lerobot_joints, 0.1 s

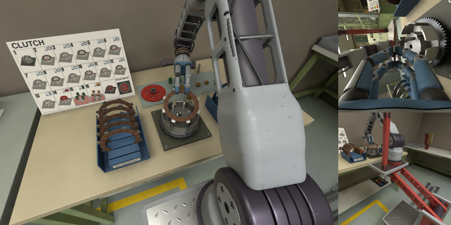R joints 10 47 90 12 111 8, 679 -20 1005, -87 35 -35, 33 -13 -94, 0, tips 18 -6 146, 18 6 146, -18 6 146, -18 -6 146. Torso joints 405. Base. Head -19 49. Camera 288 165 1373, 62 -21 -76, -32 -95 0
{"j1.pos": 10.1, "j2.pos": 47.0, "j3.pos": 90.4, "j4.pos": 12.1, "j5.pos": 110.9, "j6.pos": 8.2, "grip.pos": 0, "thumb_x.pos": 18.5, "thumb_y.pos": -5.6, "thumb_z.pos": 145.7, "index_x.pos": 18.4, "index_y.pos": 6.1, "index_z.pos": 145.5, "middle_x.pos": -18.4, "middle_y.pos": 5.6, "middle_z.pos": 145.8, "ring_x.pos": -18.4, "ring_y.pos": -6.2, "ring_z.pos": 145.5, "t1.pos": 404.9, "forward.pos": 0.0, "left.pos": 0.0, "turn_left.pos": 0.0, "pan.pos": -18.9, "tilt.pos": 49.1}

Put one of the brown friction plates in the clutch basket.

{"j1.pos": 10.3, "j2.pos": 48.8, "j3.pos": 90.2, "j4.pos": 12.3, "j5.pos": 110.9, "j6.pos": 8.6, "grip.pos": 0, "thumb_x.pos": 18.4, "thumb_y.pos": 27.8, "thumb_z.pos": 121.2, "index_x.pos": 18.4, "index_y.pos": -37.8, "index_z.pos": 107.9, "middle_x.pos": -18.4, "middle_y.pos": -38.0, "middle_z.pos": 107.2, "ring_x.pos": -18.4, "ring_y.pos": 37.6, "ring_z.pos": 108.0, "t1.pos": 405.0, "forward.pos": 0.0, "left.pos": 0.1, "turn_left.pos": 0.0, "pan.pos": -19.0, "tilt.pos": 49.1}
